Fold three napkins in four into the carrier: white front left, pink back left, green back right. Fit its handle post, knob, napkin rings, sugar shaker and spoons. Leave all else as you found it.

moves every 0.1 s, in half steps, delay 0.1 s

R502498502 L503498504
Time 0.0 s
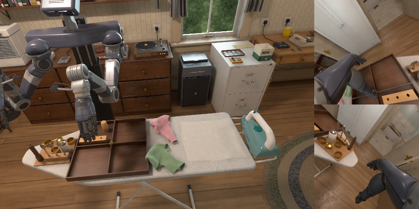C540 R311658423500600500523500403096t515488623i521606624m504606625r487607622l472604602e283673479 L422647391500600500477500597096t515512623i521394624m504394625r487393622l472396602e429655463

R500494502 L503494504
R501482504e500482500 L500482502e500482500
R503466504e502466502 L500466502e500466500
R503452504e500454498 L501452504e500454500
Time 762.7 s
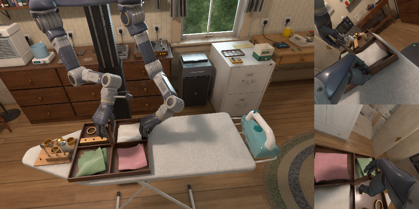C540 R439665402500600500465500407038t514520624i524573625m506573625r490540566l478539560e388633476 L482688421486599499599514508001t515460624i522445626m504444626r487444621l473450609e493635491

R496500503500410500500
R496500501500410500500
R498498500500410498500
R498498500500410498500
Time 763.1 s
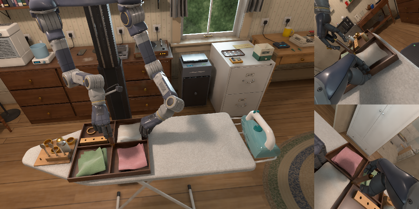C540 R439665403499600500532501405038t514520624i524573625m506573625r490540566l478539560e377637481 L482688421486599499599514508001t516460625i522445626m503444626r487443622l473450609e493635491

R498500500500410500500
R498502500500410500500
R498500500502410500500
R498500500502410500500
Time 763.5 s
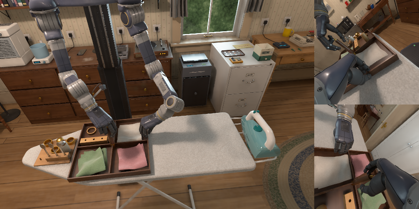C540 R439665402499600499585500447038t514520624i524573625m506573625r490540566l478539560e374636475 L482688421486599499599514508001t516460625i522445626m503444626r487443622l473450609e493635491

R498498500502410498500
R496498503502410500500
R496498503500414500500
R498498502500420500500
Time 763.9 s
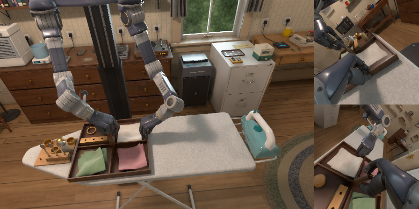C540 R439665402500600500599500513038t514520624i524573625m506573625r490540566l478539560e376628460 L482688421486599499599514507001t516460625i522445626m503444626r487443622l473450609e493635491

R498496502502434500500
R498496502502452500500 Lt502479491m501506497r500502499
R498498502500470498500
hold
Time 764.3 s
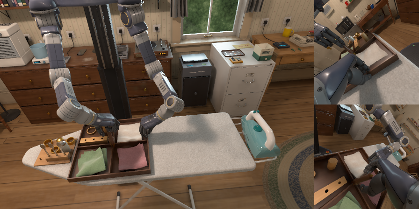C540 R439665402500600501581500559038t514520624i524573625m506573625r490540566l478539560e381616448 L482688421486599499599514507001t516460625i522445626m503444626r487443622l473450609e493635491

R496498503500498500500
hold
hold
Rt501505500i500496500m500495500
hold
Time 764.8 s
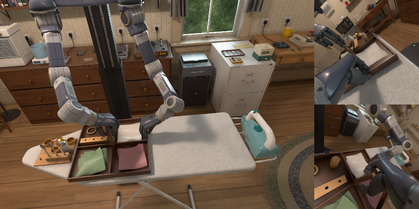C540 R439665402500600501577500563038t514520624i524573625m506573625r490540566l478539560e382614447 L482688421486599499599514507001t516460624i522445626m504444625r487444621l473450609e493635491

Rm500495499
Rt500504500i500496500m500495499
Rm500495500
Rt500503500i500496500
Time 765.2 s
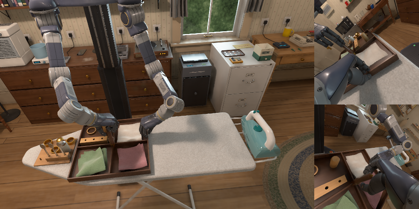C540 R439665402500600500577500563026t515526624i524568625m506566625r490540566l478539560e382614447 L482688421486599499599514507001t516460624i522445626m504444625r487444621l473450609e493635491

Rt500504500i500496500m500496500
Rm500495500
Rt500504500i500496500m500495500
Rt500504500i500496500m500496500
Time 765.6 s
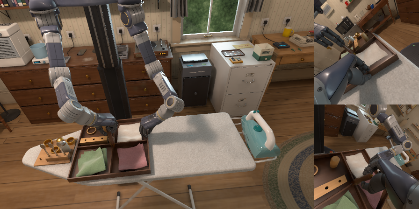C540 R439665402500600500577500563017t515530624i524563625m506561625r490540566l478539560e382614447 L482688421486599499599514507001t516460624i522445626m504444625r487444621l473450609e493635491

Rt500504500i500496500m500495500
Rt500504500i500496500m501500500
Rt499500500i499500500m500499500
Rt501513496i499495498m500494497r500500499l501500499
Rt502525491i498489496m499487494r500500497l501500497
Rt503524491
